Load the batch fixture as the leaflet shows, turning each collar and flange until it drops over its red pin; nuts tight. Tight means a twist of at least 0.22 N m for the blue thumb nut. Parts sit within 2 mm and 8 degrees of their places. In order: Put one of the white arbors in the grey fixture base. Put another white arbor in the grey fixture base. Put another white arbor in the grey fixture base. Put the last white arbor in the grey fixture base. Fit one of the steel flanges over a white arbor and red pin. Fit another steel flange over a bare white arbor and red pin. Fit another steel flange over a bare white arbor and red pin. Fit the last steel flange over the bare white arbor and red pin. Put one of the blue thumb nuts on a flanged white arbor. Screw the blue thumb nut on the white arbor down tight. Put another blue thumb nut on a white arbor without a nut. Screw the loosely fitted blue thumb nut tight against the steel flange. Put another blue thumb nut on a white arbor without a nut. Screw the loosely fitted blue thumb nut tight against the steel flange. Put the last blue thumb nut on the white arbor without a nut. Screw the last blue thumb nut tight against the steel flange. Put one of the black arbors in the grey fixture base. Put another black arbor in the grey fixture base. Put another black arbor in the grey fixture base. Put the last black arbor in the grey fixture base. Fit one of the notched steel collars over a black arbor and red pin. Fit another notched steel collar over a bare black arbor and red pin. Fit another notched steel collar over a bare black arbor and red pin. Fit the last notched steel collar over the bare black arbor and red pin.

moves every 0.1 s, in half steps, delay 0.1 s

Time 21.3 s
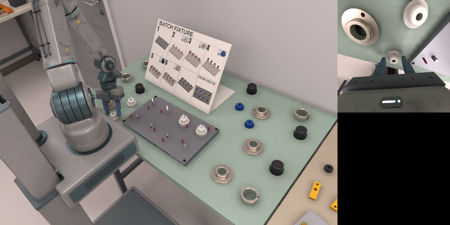C543 R415707479494596473597500476044e394567485

R500500500500500500470
hold
R500496500
R500478500
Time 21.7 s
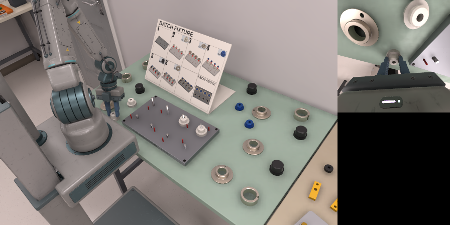C543 R415706479494596473597500477028e394567485

R502452499
R506420498500502500500e477446423
R514402498500508500500
R540414494500522500500
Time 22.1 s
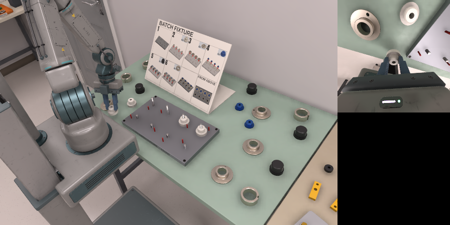C543 R417689479493596474596500473028e391556470

R572440491498536499500
R600468492498548501500
R612486492498556501500
R620496490499560498500e560522549
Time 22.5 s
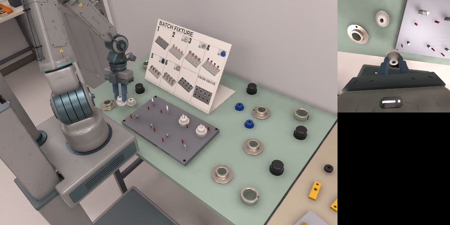C543 R435683477484596477583500445028e401553468

R622496491499560498500e563528550
R621496492499558498500e570532546
R619496492500558500500e577534542
R610500493502554499500e578534538
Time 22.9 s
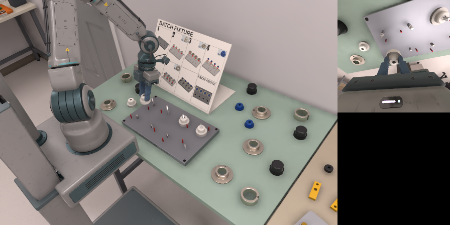C543 R460682474476596485552500415028e416560478

R598504492501548498500e572536533
R567520495499532498500e556534527
R535532498500518500500e540532524
R511524501e520518513
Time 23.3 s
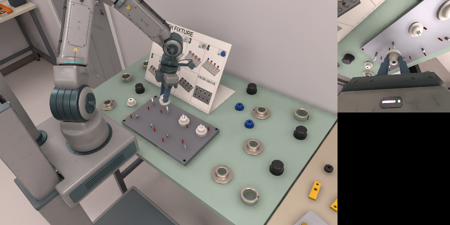C543 R475686473473596492529500404028e429567484

R502508499
hold
hold
R498506501
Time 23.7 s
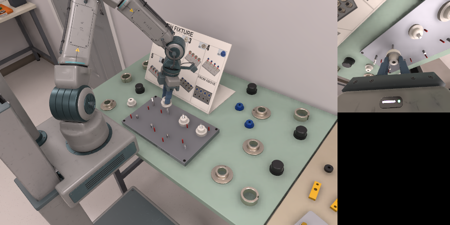C543 R476687473474596492529500404028e430568484

R498512501
R500516500
R500520500
R500528500
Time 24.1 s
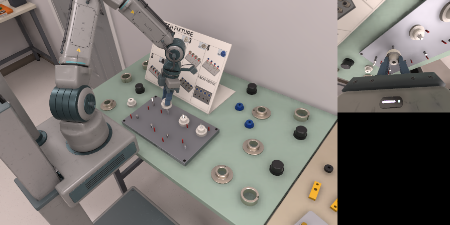C543 R475691473474596492529500404028e432570485

R500538500
R500544500
R500542500
R500534500
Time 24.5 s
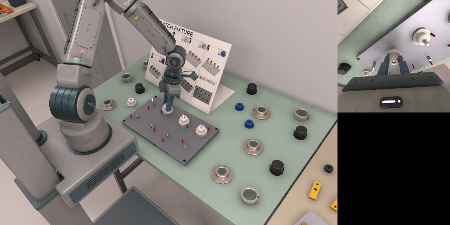C543 R476699473474596492529500404028e436575489

R500524500
R500514500
hold
hold
